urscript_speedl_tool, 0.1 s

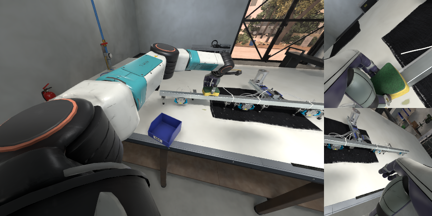R 481 153 222, 0 100 0, 85 0 53, 93, tips 15 -10 122, 21 103 119, 4 105 123, -13 105 119, -28 101 98. L 322 343 630, 0 100 0, -16 0 -99, 44, tips 16 -14 123, 21 -73 124, 4 -72 123, -13 -68 120, -28 -68 107. Camera 500, 0 62 78, 100 0 0

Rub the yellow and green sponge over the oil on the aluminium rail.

speedl(in_tool([0.000, 0.000, 0.000, 0.00, 0.00, 0.00]), a=5) # right
rq_move(0) # right
set_thumb([0.000, 0.000, 0.000]) # right
set_index([0.000, 0.000, 0.000]) # right
set_middle([0.000, 0.000, 0.000]) # right
set_ring([0.000, 0.000, 0.000]) # right
set_little([0.000, 0.000, 0.000]) # right
speedl(in_tool([0.000, -0.001, 0.030, 0.00, 0.00, 0.00]), a=5) # left
rq_move(177) # left
set_thumb([0.000, 0.000, 0.000]) # left
set_index([0.000, 0.000, 0.000]) # left
set_middle([0.000, 0.000, 0.000]) # left
set_ring([0.000, 0.000, 0.000]) # left
set_little([0.000, 0.000, 0.000]) # left
